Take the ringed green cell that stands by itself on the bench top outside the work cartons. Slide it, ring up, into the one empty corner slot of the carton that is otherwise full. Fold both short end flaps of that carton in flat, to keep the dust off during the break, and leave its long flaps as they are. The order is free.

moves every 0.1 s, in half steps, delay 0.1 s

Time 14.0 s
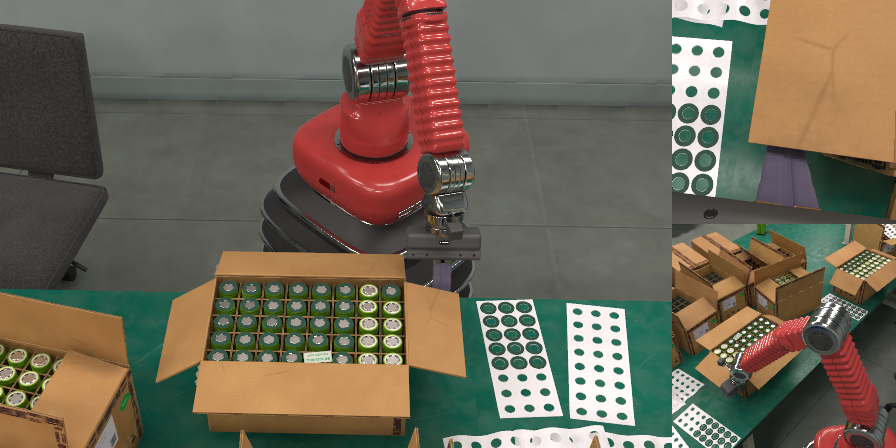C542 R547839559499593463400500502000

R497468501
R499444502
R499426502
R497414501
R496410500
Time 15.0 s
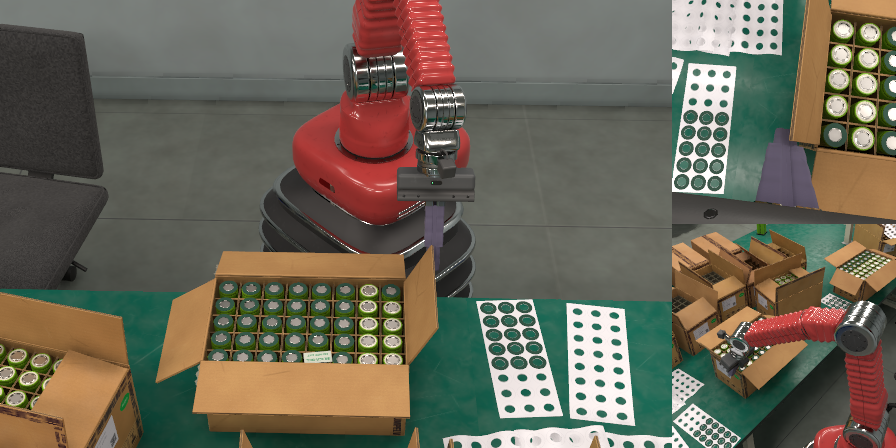C542 R540805561500593463400500502000

R419476498
R421502492499500502500
R431522485
R447534481
R460538482
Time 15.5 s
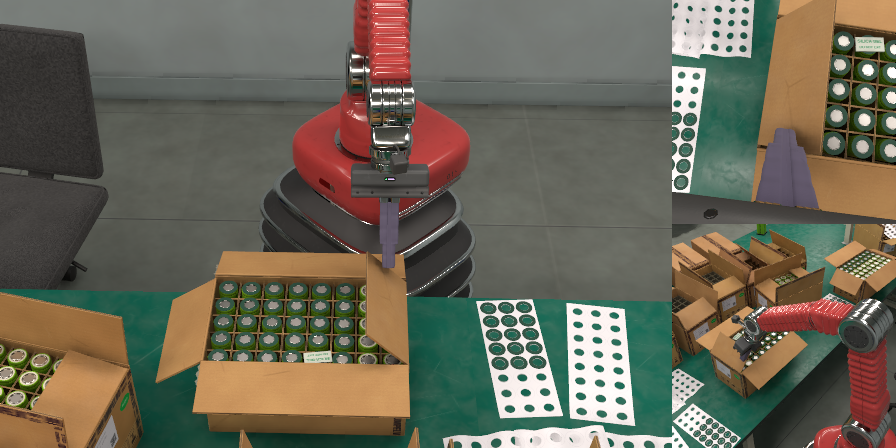C542 R523803559500593463400501502000

R474538485
R483534489
R490526492
R495518496
R498510499
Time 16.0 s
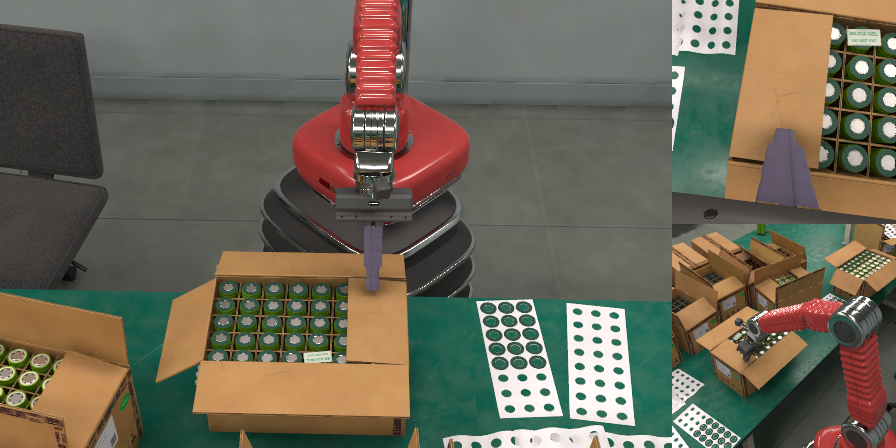C542 R516813555500593463400500502000

hold
hold
R497486503
R491474505
R477460510497500501500
R459456516
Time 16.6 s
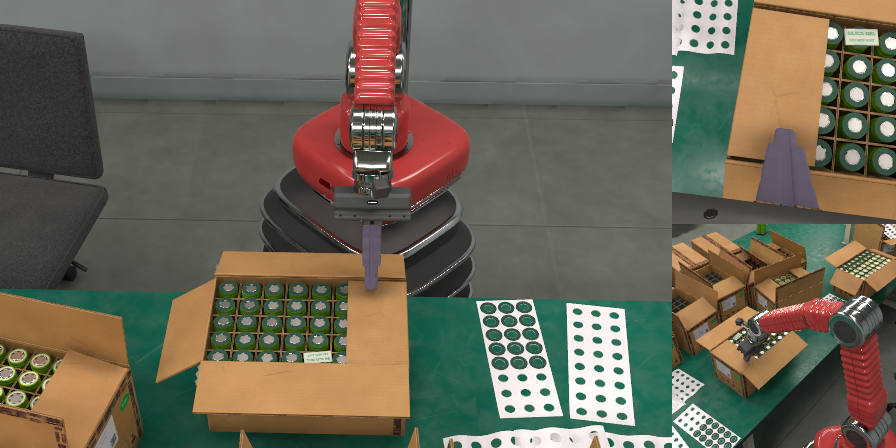C542 R516812555499593463400500502000

R435468522498500499500
R414488526498500499500
R402496530497500501500
R397498530
R397500532499502502500
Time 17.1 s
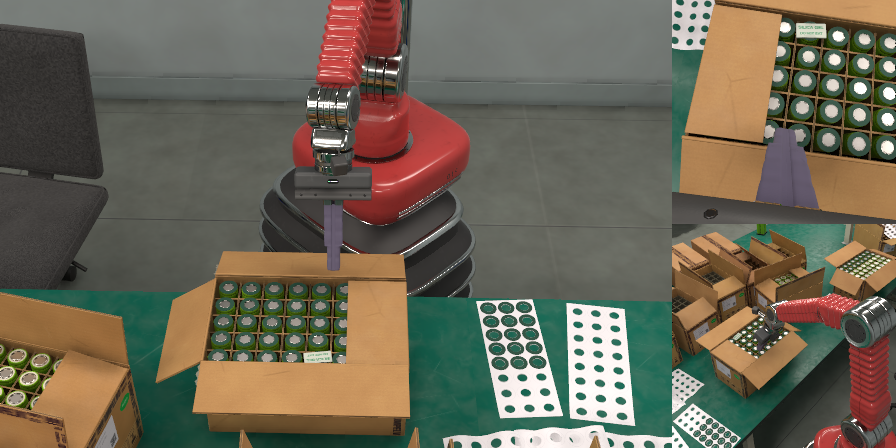C542 R497806561500592460400501501000

R397500532497502501500
R396498529
R396498529499500502500
R397500530499500504500
R397502532
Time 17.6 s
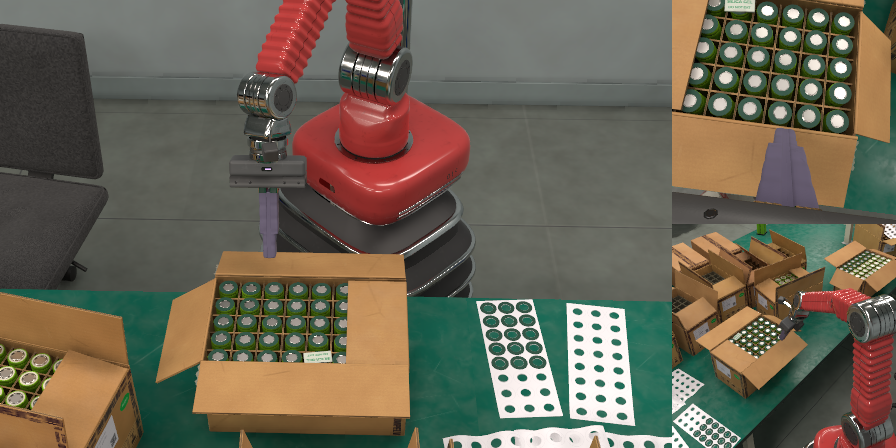C542 R469806569500591459400501501000

R397500532499502502500
R397500530497502501500
R404506524
R413516517
R435536500499500502500
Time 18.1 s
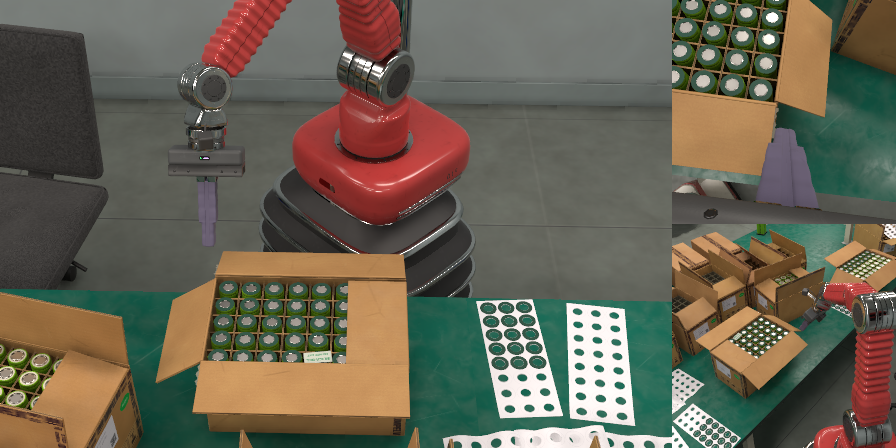C542 R442808577500590457400501502000

R459556484
R480568470
R493572463
R499576461
R499576461
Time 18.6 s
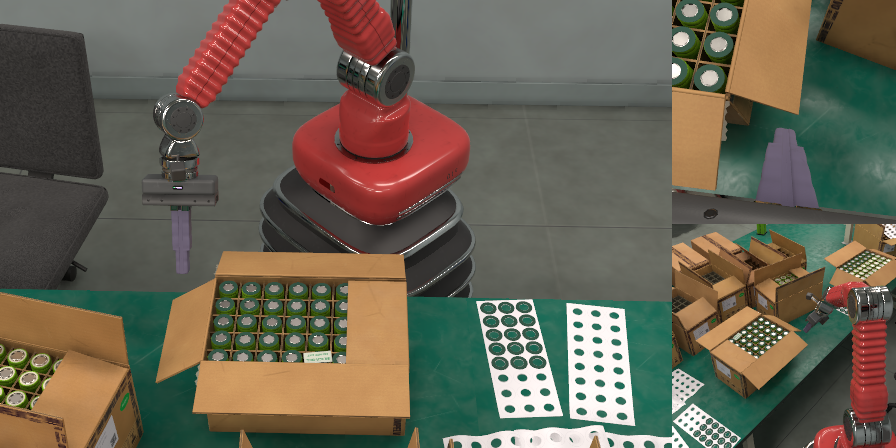C542 R432823572500590456400501501000

R500572461
R500566463
R500550474
R500530483
R499512491
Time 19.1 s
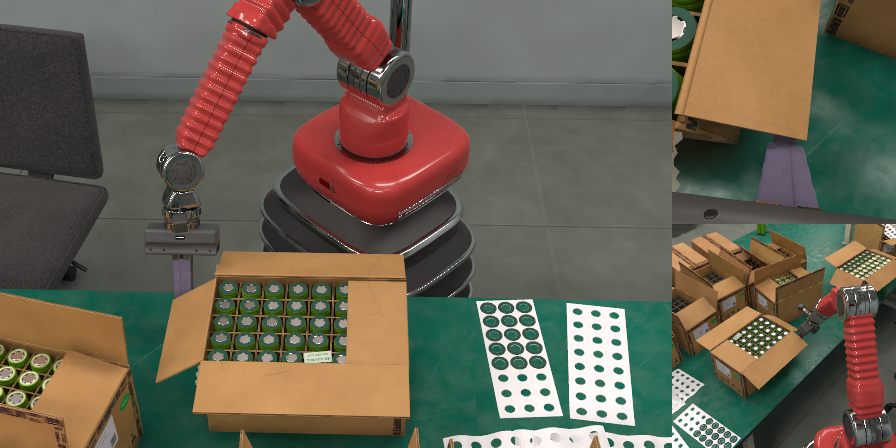C542 R432842562500590456400501501000

hold
hold
hold
R499482502
R497464501
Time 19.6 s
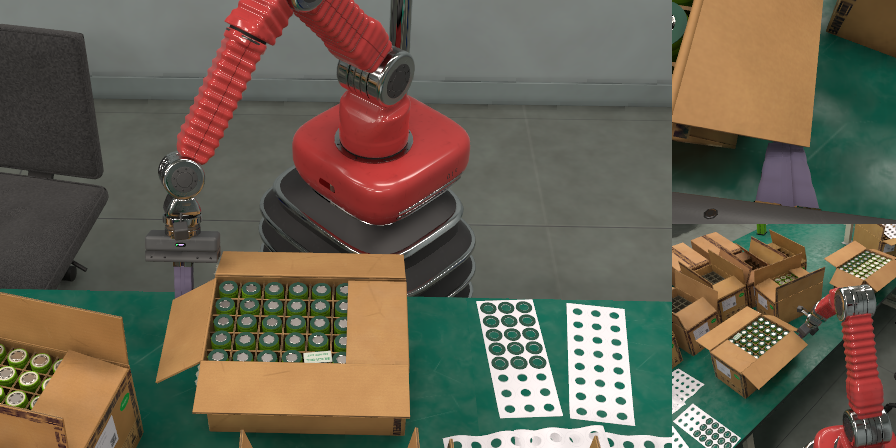C542 R432844561499590456400500501000

R496440500
R496420500
R496408500
R498406499
R504404500
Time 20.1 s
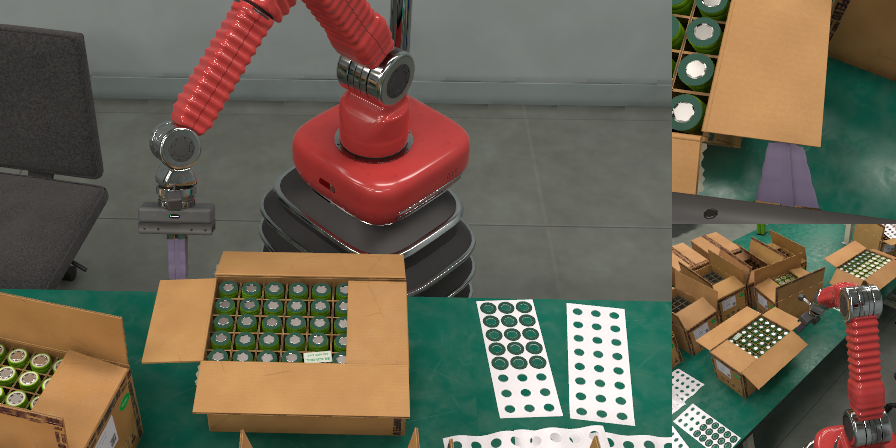C542 R430825562499590456400500502000

R513406499
R529410499
R544420498
R565438498
R581462496
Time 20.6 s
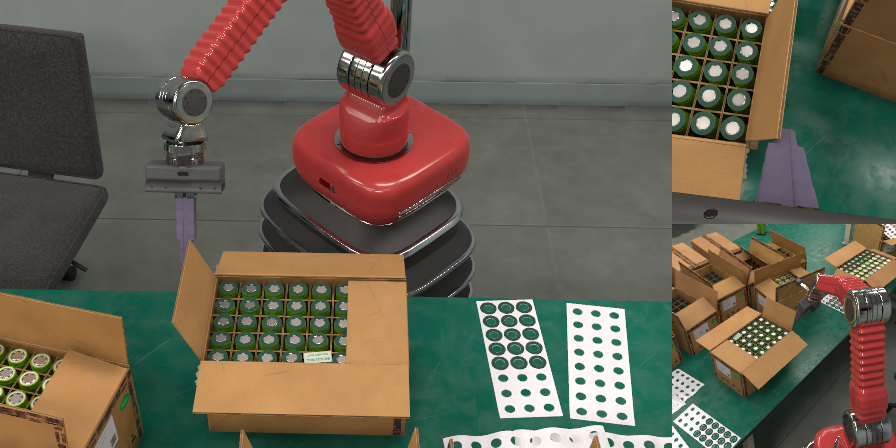C542 R438803562499590456400499502000

R582490488
R576514483
R561532481
R545540479
R529542481
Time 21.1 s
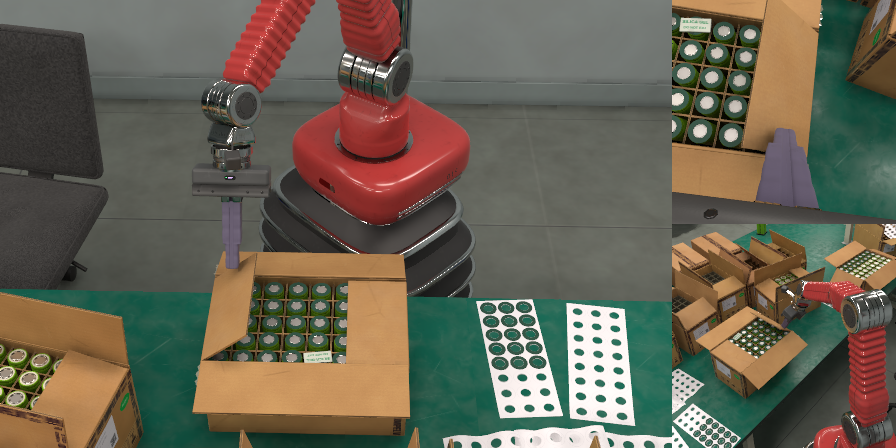C542 R457805559498590457400499502000

R519538484
R508528490
R504518495
R503508499
hold
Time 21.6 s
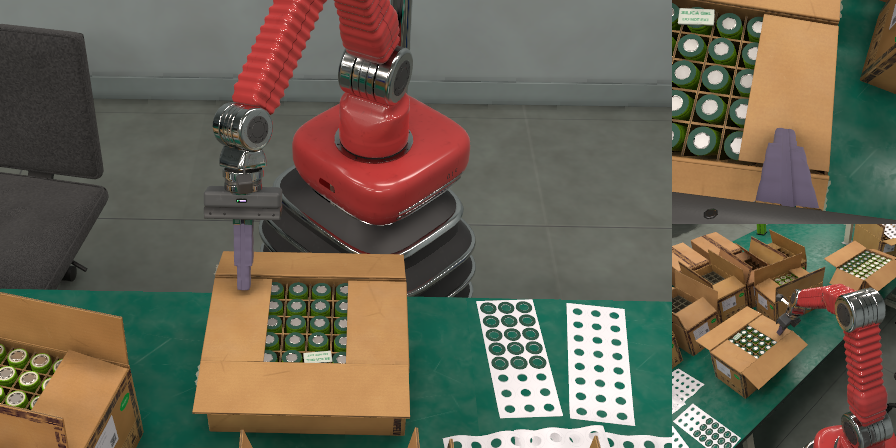C542 R461814556499590456400500502000

hold
R501488503501500498514
R501474509501500498511
R500450522502500501500
R502432533504500500540
R501422550504500500500
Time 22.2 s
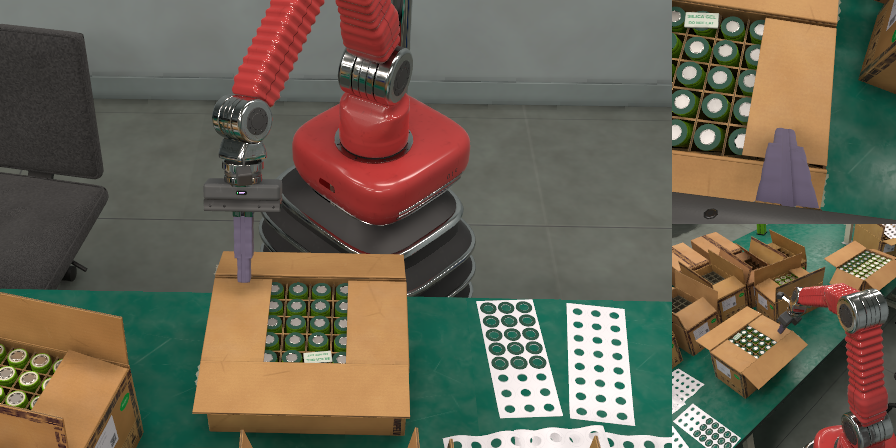C542 R461809558499590457400500502000

R501422563506500500540
R501430567506500500540
R501440563507500499540
R500458548505500498540
R500474528503500499540
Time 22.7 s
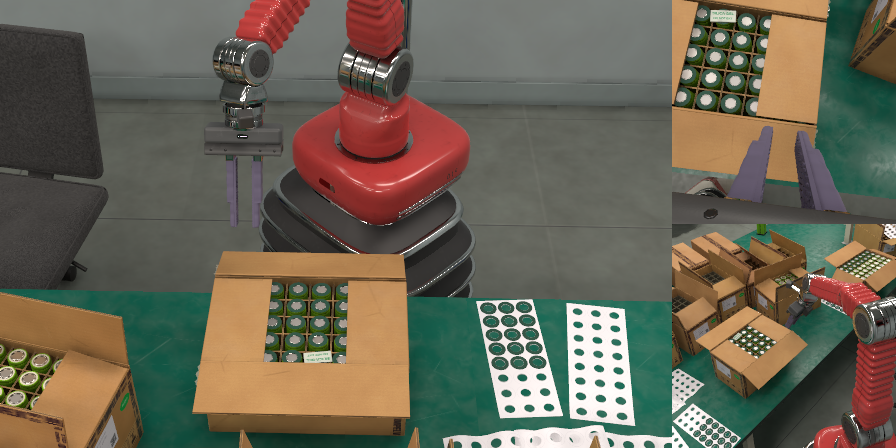C542 R462790574499592461400500502031

R501488513
hold
hold
hold
hold
